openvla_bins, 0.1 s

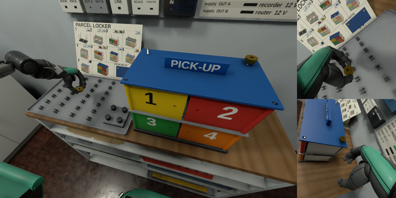R 406 -88 256, 4 67 74, -68 -52 51, 50, tips 15 14 124, 24 79 126, 6 79 125, -10 40 66, -21 39 60. L -320 -49 570, 3 67 74, -27 72 -64, 22, tips 15 -28 124, 24 -65 125, 6 -64 126, -10 -41 58, -21 -40 52. Base. Head 15 40. Camera 477, -4 -67 -74

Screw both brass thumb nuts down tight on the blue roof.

113 122 134 127 129 130 134 128 128 128 128 128 128 128 128 128 128 128 128 128 128 128 142 121 118 128 128 128 19 128 128 128 128 128 128 128 128 128 128 127 127 128 128 128 128 128 128 128 128
